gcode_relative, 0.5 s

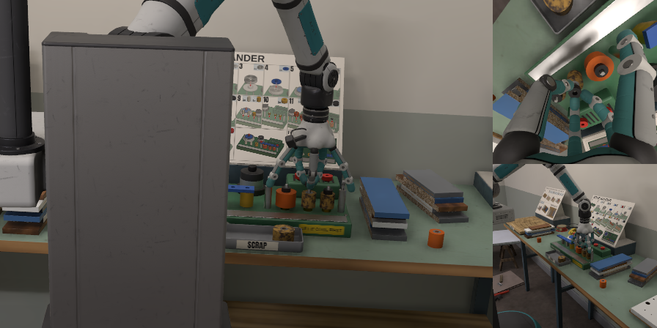R 468 -388 72, 0 0 -100, 99 -13 0, 18, tips 0 -16 145, 93 -31 143, 10 14 146, -10 14 146, -93 -30 143. Base. Camera -1178 -19 646, 94 -12 -31, -11 -99 5

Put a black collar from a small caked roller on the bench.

G91 G1 X-46.2 Y-23.1 Z1.3 A0.1 B0.2 C1.7 S2.7
M100 (index) -2.8 1.4 1.4
M100 (little) 1.4 0.4 0.7
